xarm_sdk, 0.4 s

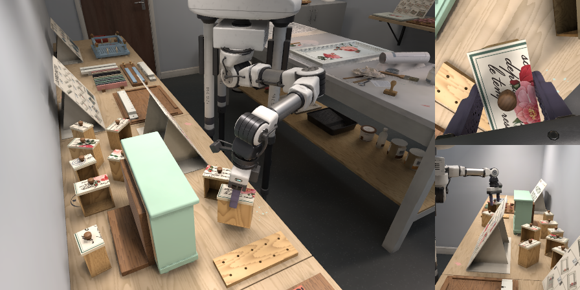R 792 109 139, -1 -13 -99, -100 1 0, 57. Base. Camera 1406 208 718, -81 -20 -55, -24 97 0
arm.set_servo_cartesian([791.9, 109.4, 138.6, 179.8, -7.7, -90.7])
arm.set_gripper_position(437)
base.move(0.0, 0.0, 0.0)

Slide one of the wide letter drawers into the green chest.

arm.set_servo_cartesian([790.8, 110.8, 142.5, 176.7, -8.9, -73.9])
arm.set_gripper_position(360)
